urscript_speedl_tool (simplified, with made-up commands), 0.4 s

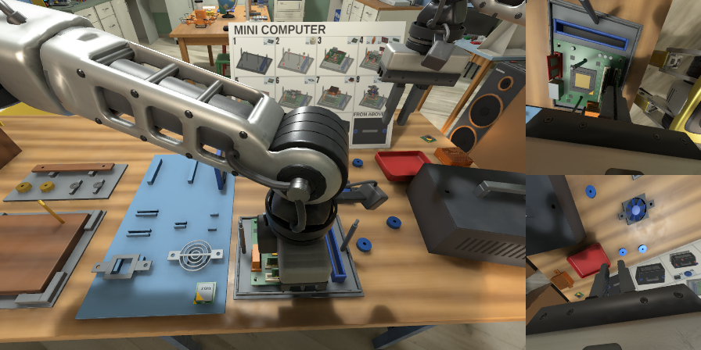R 255 223 386, 0 100 0, -98 0 17, 17. L 42 322 135, 3 100 -1, 3 -1 -100, 2. Base. Head -6 45. Camera 371, 0 70 71, 100 0 0

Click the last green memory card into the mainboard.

right: speedl(in_tool([0.000, 0.000, 0.000, 0.00, 0.00, 0.00]), a=5)
right: rq_move(216)
left: speedl(in_tool([-0.004, 0.004, -0.007, 0.01, -0.02, 0.00]), a=5)
left: rq_move(255)
set_base([0.000, 0.000, 0.000])
set_head([0.00, 0.00])
